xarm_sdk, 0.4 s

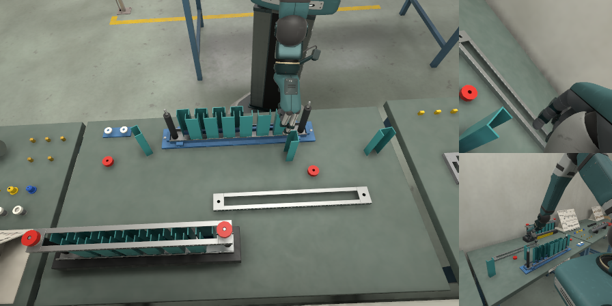R 575 128 163, 7 -12 -99, 92 39 1, 39, tips 15 10 124, 15 83 125, 7 43 75. Base. Camera 1047 154 773, -47 -19 -86, -32 95 -4
arm.set_servo_cartesian([574.9, 128.3, 163.2, 179.2, 7.7, 112.9])
arm.set_gripper_position(341)
arm.move_thumb(15.2, 9.9, 124.2)
arm.move_index(15.2, 83.4, 125.4)
arm.move_middle(6.5, 43.4, 74.6)
base.move(0.0, 0.0, 0.0)

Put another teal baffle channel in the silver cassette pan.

arm.set_servo_cartesian([584.2, 170.1, 151.9, 179.7, 5.5, 114.5])
arm.set_gripper_position(342)
arm.move_thumb(15.2, 9.9, 124.3)
arm.move_index(15.5, 83.0, 125.2)
arm.move_middle(6.5, 43.4, 74.7)
